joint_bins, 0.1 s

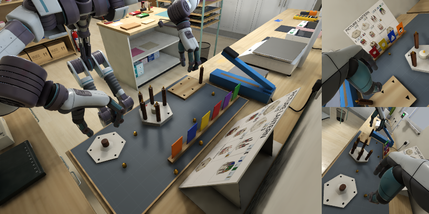R joints 92 57 -52 89 105 -83 -52, 742 -326 214, 0 0 -100, 17 99 0, 62, tips 21 17 153, 30 99 155, 5 99 155. L joints 131 61 -108 124 60 -57 59, 674 186 187, 0 -2 -100, -96 27 0, 42, tips 21 -27 153, 30 -89 154, 6 -89 154. Torso joints 429. Base. Camera 1161 -437 610, -57 49 -66, 70 71 -7

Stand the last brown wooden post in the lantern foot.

126 128 127 128 128 129 127 133 128 128 128 128 128 128 128 128 128 126 132 127 128 126 126 131 90 128 128 128 128 128 128 128 128 128 131 128 128 128
